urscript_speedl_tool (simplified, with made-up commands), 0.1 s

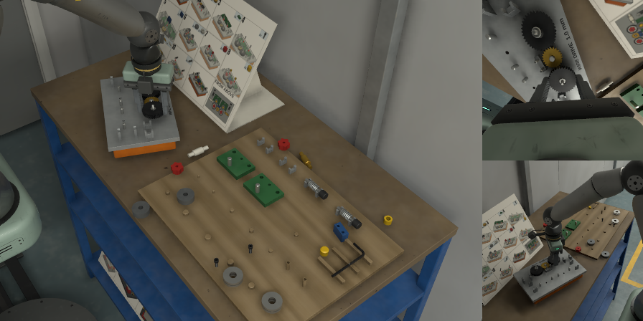R -212 961 1147, 0 100 0, 99 0 -12, 52. Base. Camera 1040, 0 71 71, 100 0 0

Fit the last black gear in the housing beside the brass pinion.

speedl(in_tool([0.000, 0.000, 0.026, 0.00, 0.00, 0.00]), a=5)
rq_move(155)
set_base([0.000, 0.000, 0.00])
